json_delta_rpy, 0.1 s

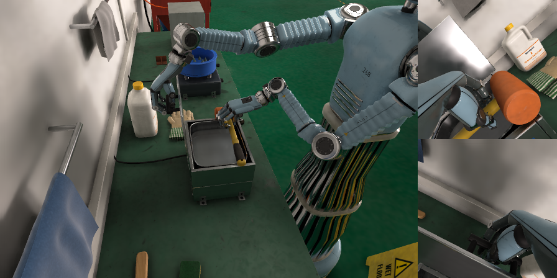R 706 -61 369, -39 23 -89, 91 0 -41, 0, tips 16 82 124, 24 90 126, 7 90 126, -11 90 121, -27 92 106. L 469 -149 213, 11 0 -99, -99 6 -11, 15, tips 17 -71 126, 25 -102 128, 7 -103 128, -12 -106 122, -27 -99 106. Camera 681 676 887, -11 -73 -67, -99 15 0

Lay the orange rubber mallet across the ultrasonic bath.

{"left": {"grip": 0.29, "thumb": {"thumb_x": 0.1, "thumb_y": 7.1, "thumb_z": -0.5}, "index": {"index_x": 0.0, "index_y": -8.7, "index_z": -0.3}, "middle": {"middle_x": -0.5, "middle_y": -7.9, "middle_z": -0.2}, "ring": {"ring_x": 0.0, "ring_y": -5.8, "ring_z": 0.0}, "little": {"little_x": 0.1, "little_y": -6.8, "little_z": 0.4}}}
